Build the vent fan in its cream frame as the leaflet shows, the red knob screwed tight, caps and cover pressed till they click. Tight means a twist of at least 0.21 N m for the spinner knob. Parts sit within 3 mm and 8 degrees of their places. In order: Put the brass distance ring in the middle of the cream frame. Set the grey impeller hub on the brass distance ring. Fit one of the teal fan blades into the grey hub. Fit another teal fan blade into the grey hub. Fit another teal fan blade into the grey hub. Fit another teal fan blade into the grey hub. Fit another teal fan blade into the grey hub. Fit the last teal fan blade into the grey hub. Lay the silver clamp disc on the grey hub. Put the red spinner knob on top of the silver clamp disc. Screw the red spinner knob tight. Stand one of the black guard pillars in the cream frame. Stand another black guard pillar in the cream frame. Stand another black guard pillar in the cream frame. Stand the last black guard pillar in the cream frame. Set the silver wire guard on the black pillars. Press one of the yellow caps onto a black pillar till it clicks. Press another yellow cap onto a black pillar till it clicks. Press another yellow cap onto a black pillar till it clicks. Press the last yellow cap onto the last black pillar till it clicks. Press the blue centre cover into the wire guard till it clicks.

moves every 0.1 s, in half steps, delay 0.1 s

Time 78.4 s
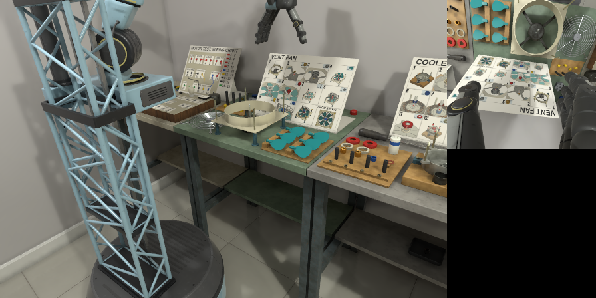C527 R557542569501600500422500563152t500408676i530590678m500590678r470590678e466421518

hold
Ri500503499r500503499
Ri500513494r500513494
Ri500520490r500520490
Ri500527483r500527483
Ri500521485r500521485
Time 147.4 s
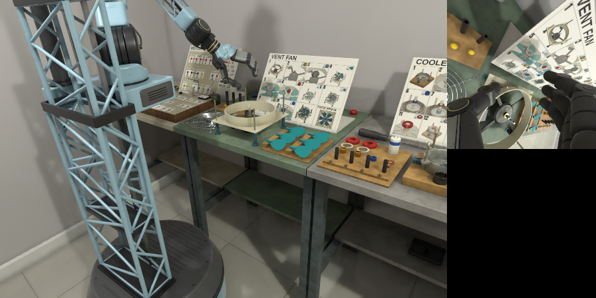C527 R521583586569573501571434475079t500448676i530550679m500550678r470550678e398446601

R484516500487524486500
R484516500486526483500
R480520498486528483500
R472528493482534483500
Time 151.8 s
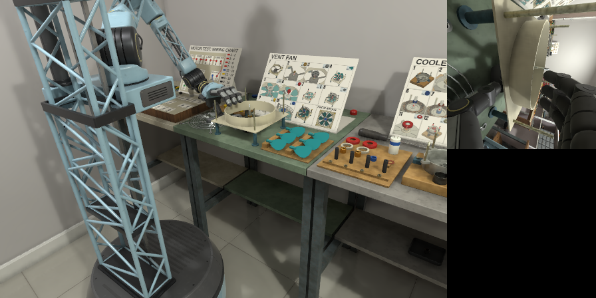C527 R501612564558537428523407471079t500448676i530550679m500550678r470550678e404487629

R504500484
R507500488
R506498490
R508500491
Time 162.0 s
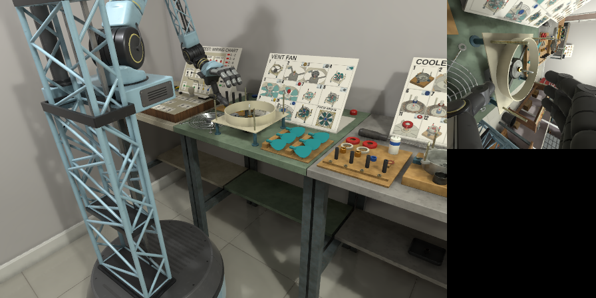C527 R500596576555550433531413461093t500437676i530552678m500554678r470554678e435448601

R510570503483502486500t500501500i500498500m500498500e518606574
R512564495491500492500t500509500i500493500m500493500r500493500
R506552497t500500499i500499500m500499500r500499500
R503528499t500503499i500501500
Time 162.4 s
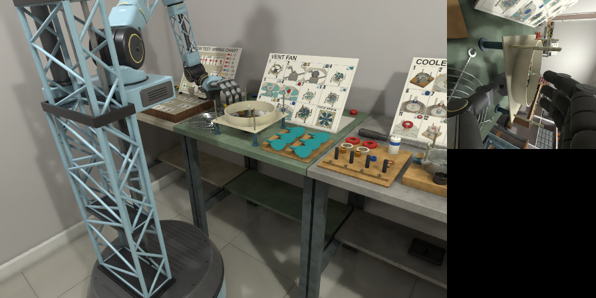C527 R502609578558537427523407471080t500445676i530548678m500548678r470548678e439469616

R500510500t500502500
Rt500502500
R498500499500500500500
hold
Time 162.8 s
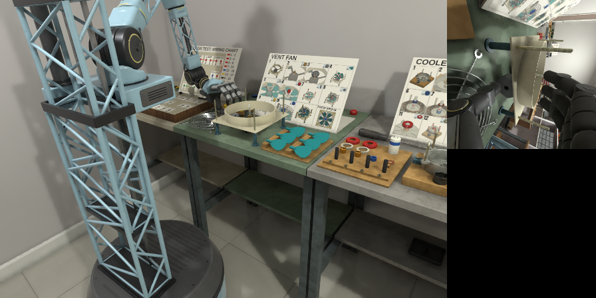C527 R502611578558538428523407471079t500447676i530550678m500550678r470550678e440472618

hold
R513500489
R526502478
R531502474
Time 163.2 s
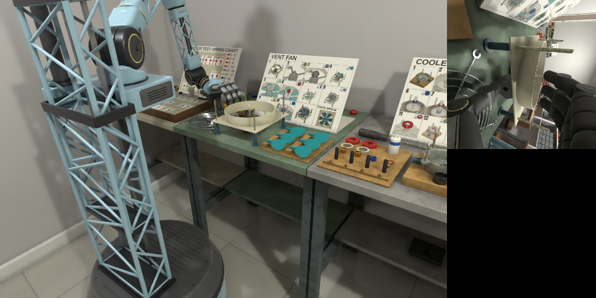C527 R503611576558537428523407471079t500447676i530550678m500550678r470550678e440472618

R526500478
R520500484
R518500487
R518500487
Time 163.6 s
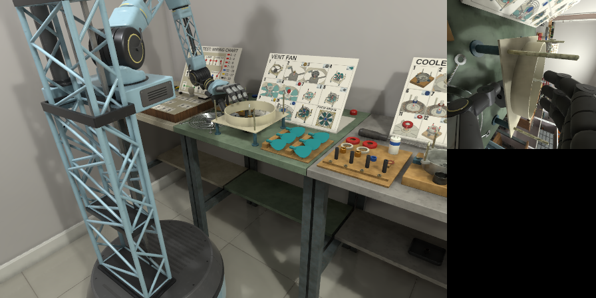C527 R508612572558537427523407471079t500447676i530550678m500550678r470550678e444473617

R517500486
R515500485
R512500486
R513500485
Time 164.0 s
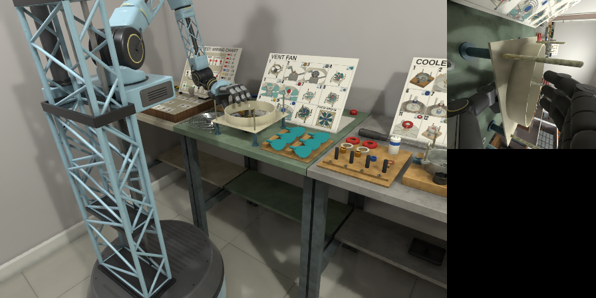C527 R512612570558537427523407471079t500447676i530550678m500550678r470550678e446473617

R512500484
R510500483e502502501
R507500483
R506500490
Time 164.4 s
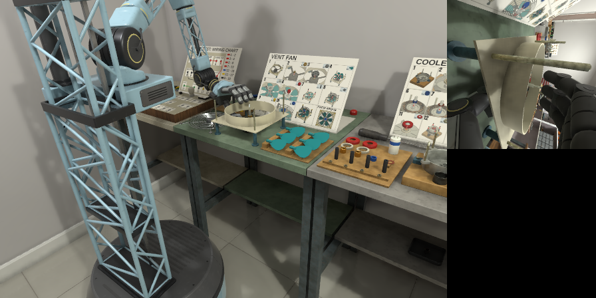C527 R514612566558537428523407471079t500447676i530550678m500550678r470550678e447473616

hold
hold
hold
R485498515
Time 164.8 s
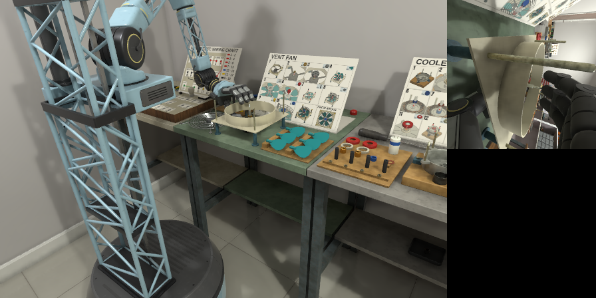C527 R514612565558537428523407471079t500447676i530550678m500550678r470550678e447473616

R469498531
R458498543
R454498545
R457490545502500501500
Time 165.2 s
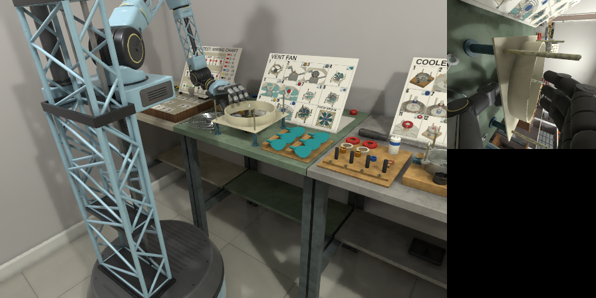C527 R509611571558537428523407471079t500447676i530550678m500550678r470550678e444473617

R459478541503500502500e471470491
R470450525506502506500e478438465
R483426509510502510500e478408442
R497420494517500514500e488394420
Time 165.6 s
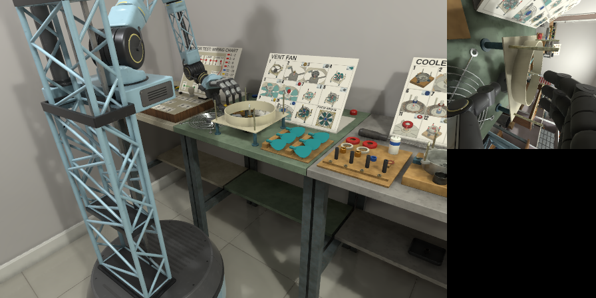C527 R501605579557541429526409468079t500447676i530550678m500550678r470550678e439466614

R504430484521500516500e498392409
R507440479521502519500
R512448475525502521500
R515454469527500522500
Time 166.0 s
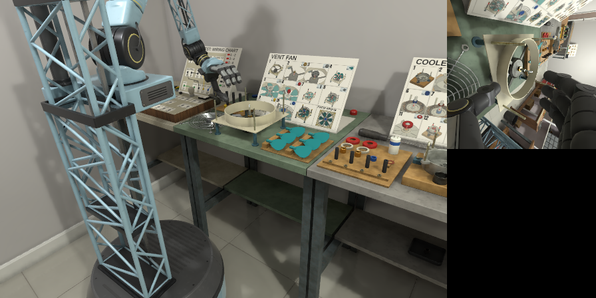C527 R501591576551558436536418455079t500447676i530550678m500550678r470550678e438444596

R517456466528500523500
R517454466529502526500
R517454466529502526500
R519454467530500524500
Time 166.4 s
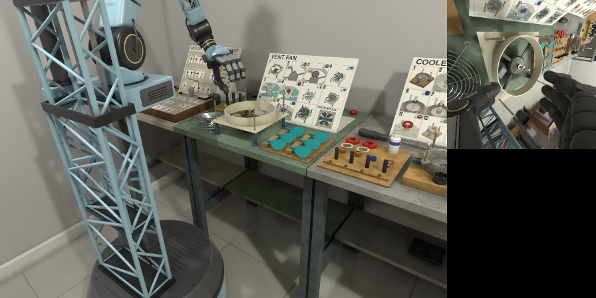C527 R504582570540577450548436440079t500447676i530550678m500550678r470550678e441427571

R517456466530500524500
R517460470527502522500
R511476481515502513500
hold
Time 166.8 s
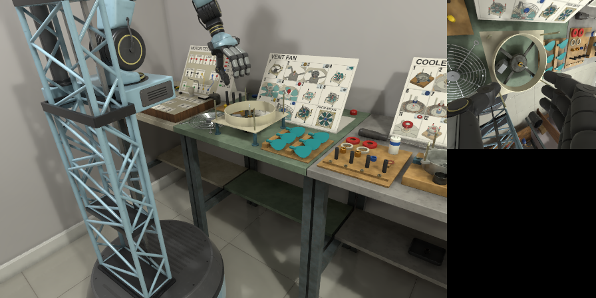C527 R507574563527590466556457429079t500447676i530550678m500550678r470550678e439416547

hold
hold
R501500498500500500500
hold
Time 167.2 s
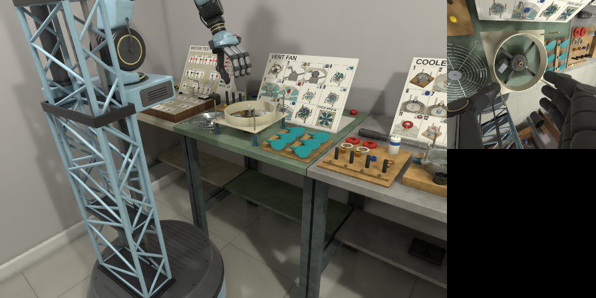C527 R508574563526591467556458429079t500447676i530550678m500550678r470550678e439415544

R503502504501498498500
R505504503503498499500
R509504505505498498500
R510506506505496498500
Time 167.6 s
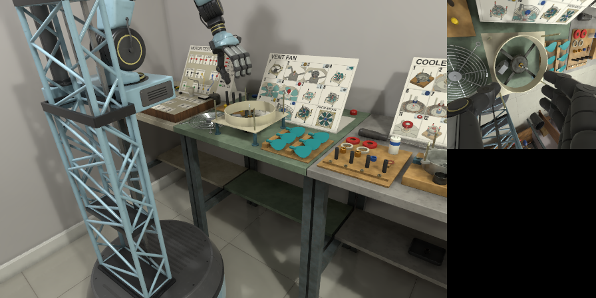C527 R508574564527591468557458429079t500447676i530550678m500550678r470550678e439415544

R513508510506494497500
R514510512509494496500
R515510513511494497500
R517510514512492495500
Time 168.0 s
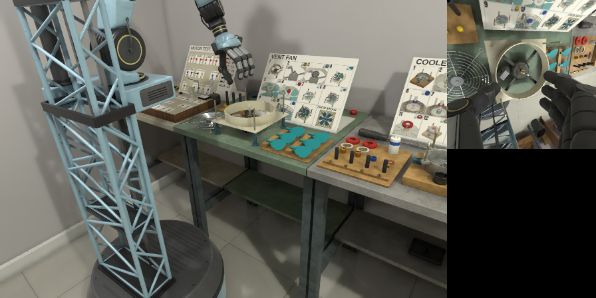C527 R511576566530592474559461429079t500447676i530550678m500550678r470550678e440416544

R519510520512492495500
R517512523514490496500
R517512523516490495500
R517512523518488496500
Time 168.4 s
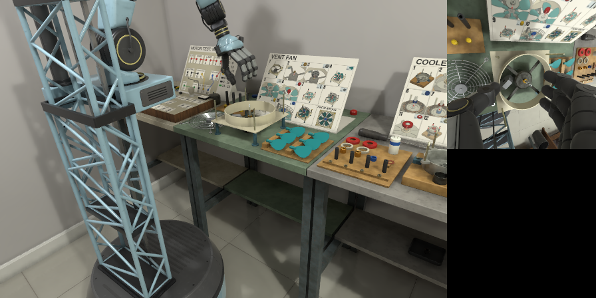C527 R515578570534593484562465430079t500447676i530550678m500550678r470550678e441416545

R517510528520488497500
R514510528520488497500
R511510529521486496500
R507508532522486498500
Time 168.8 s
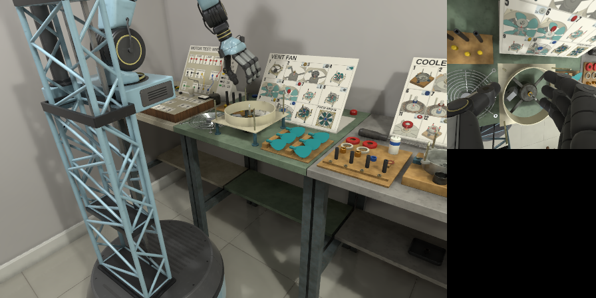C527 R518581576537593499567473431079t500447676i530550678m500550678r470550678e443417545

R504508534523484499500
R502506533525484500500
R494504536524484502500
R491502536526482503500
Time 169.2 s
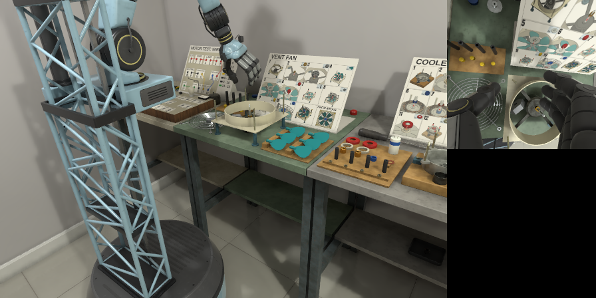C527 R519582584536591518574483435079t500447676i530550678m500550678r470550678e444417547

R487500536525480505500e512504500
R480498535527478506500e511504501
R473494535527474506500e512504500
R469492531524470506500e515504497
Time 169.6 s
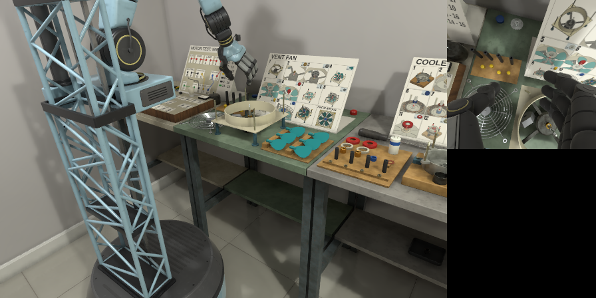C527 R516582592529588538584496445079t500447676i530550678m500550678r470550678e446418546

R464490528519462506500
R463490521516458504500
R467492509509454500500
R473494499504454497500
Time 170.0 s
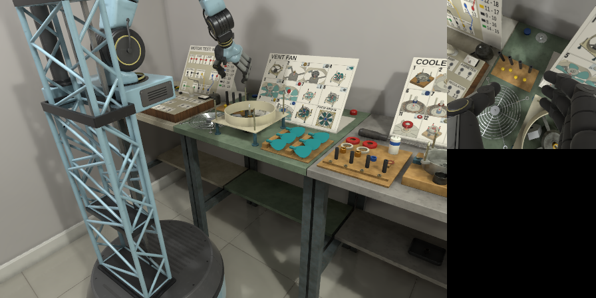C527 R508580597515583555595504469079t500447676i530550678m500550678r470550678e449419545

R479496493500454496500e518502485
R486498488498454492500e520502481
R492498482494454490500e517502482
R494500478494454490500e513500485
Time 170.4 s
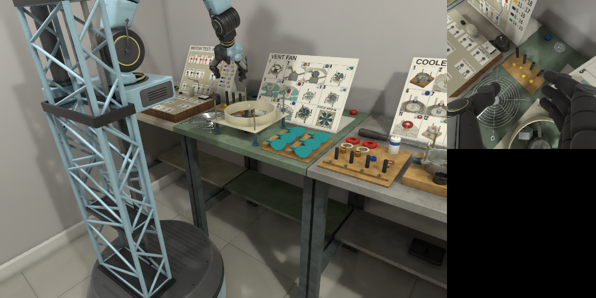C527 R504579595500583556600498501079t500447676i530550678m500550678r470550678e452419542

R495500476495454488500e513500485
R498500471493456487500e512500484
R500500470492456489500e512500484
R501500469492458489500e512500484
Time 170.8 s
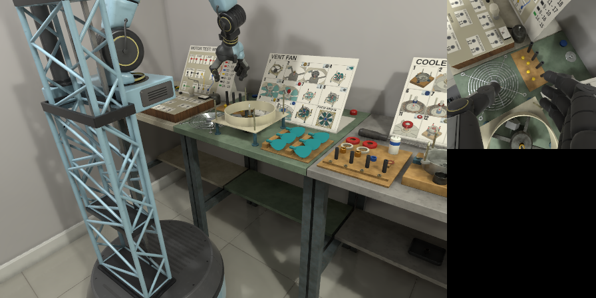C527 R503579590491586551594490533079t500447676i530550678m500550678r470550678e455419539

R505502466494460490500e511502485
R504500463494462490500e508500486
R506500464491462491500e508500486
R509500464491464491500e508500486
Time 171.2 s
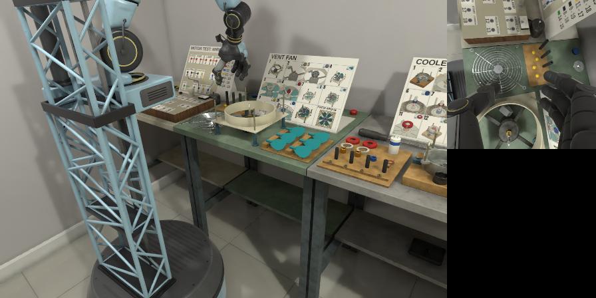C527 R503579583484589543580486559079t500447676i530550678m500550678r470550678e457419536

R509500464493466492500e507500488
R512500463493468492500e505500487
R512498466493468492500e504500489
R512500466492470493500e504500489
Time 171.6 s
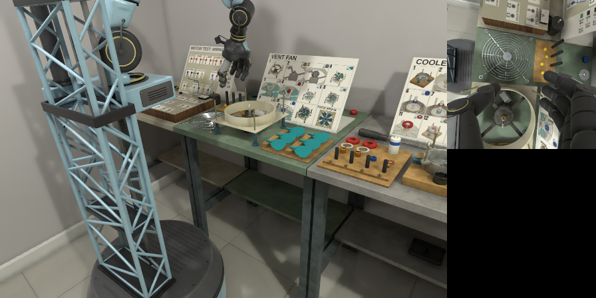C527 R505579575481592534562484577079t500447676i530550678m500550678r470550678e458419533

R511498467492474493500e504500489
R510498469494476494500e503500490
R511498472494478494500e504500493
R511500472494480494500e504500493
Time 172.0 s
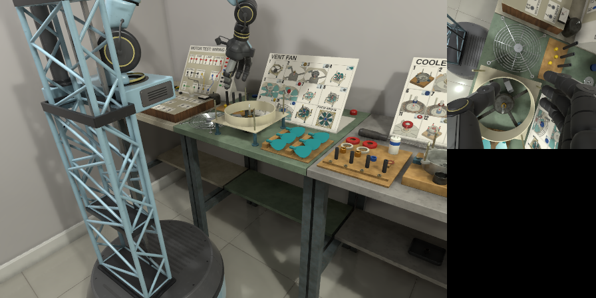C527 R507579569479594527548485587079t500447676i530550678m500550678r470550678e459419530

R511500476496482495500e504500493
R510498478495484497500e503502495
R508498482495486497500e500500496
R508498486497490498500
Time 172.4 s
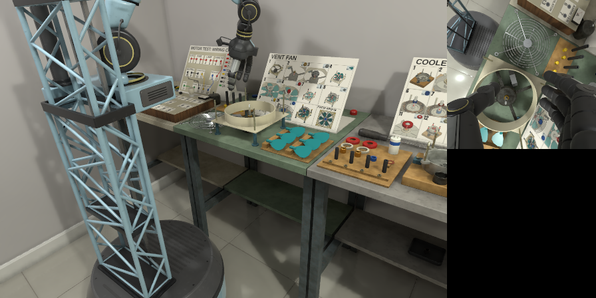C527 R510579563479596521534487593079t500447676i530550678m500550678r470550678e459419528

R504498489497492498500
R505500491498494499500
R503500495
hold
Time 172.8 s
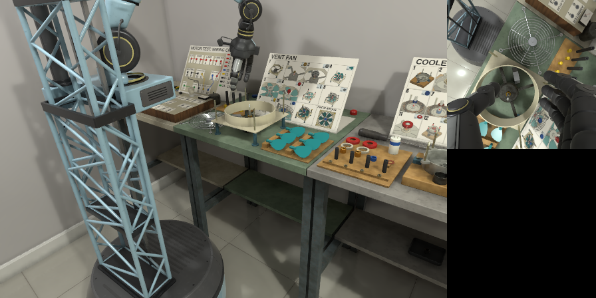C527 R511579561479596518529488595079t500447676i530550678m500550678r470550678e459419528

hold
hold
Rt500499500i500503500m500502500r500503501
Rt500491503i500517501m500510502r500516501
Rt500477504i500538498m500523503r500537498
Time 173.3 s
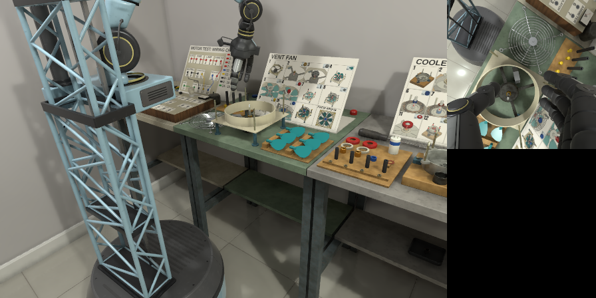C527 R511579561479596518529488595080t500447676i530550678m500550678r470551678e460419528

Rt500466501i500558487m500531501r500558487
Rt500471498i500549483m500529498r500550483
Ri500534481r500533483
Rt500491497i500517488r500517488
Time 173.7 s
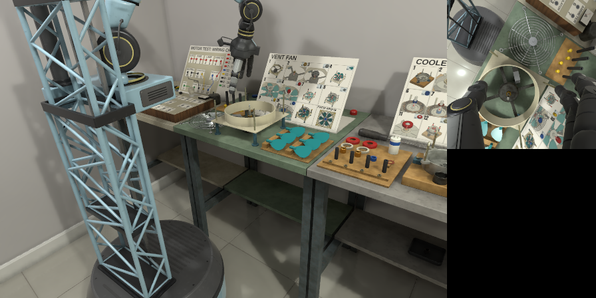C527 R511579561479596518529488595143t500416679i530608669m500583680r470608669e460419528

hold
hold
R500504500t500502500m500498500
R500508500t500506500m500494500r500501499
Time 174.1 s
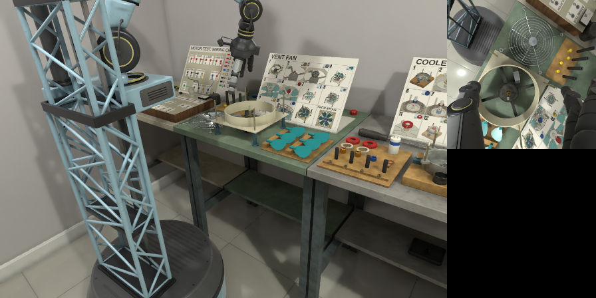C527 R511579561479596518529488595152t500408676i530625657m500590679r470624658e460419528

R500512500t500509500m500491500
R500514500t500510499m500490499
R498514499t500509499m500490499
R500516500t500508499m500490499
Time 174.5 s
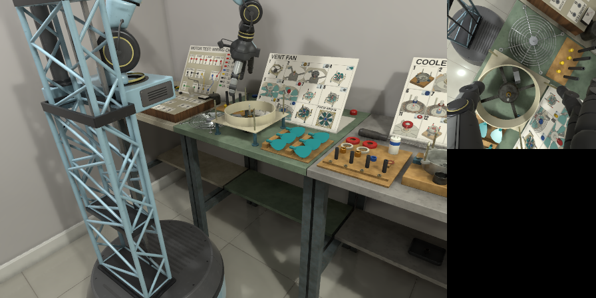C527 R511581561479596518529488595139t500417676i530625657m500580679r470624658e462420528

R500518500t500507500m500490500
R500520500t500507500m500490500
R499520502t500507500m500490500
R499520502t500507500m500489500
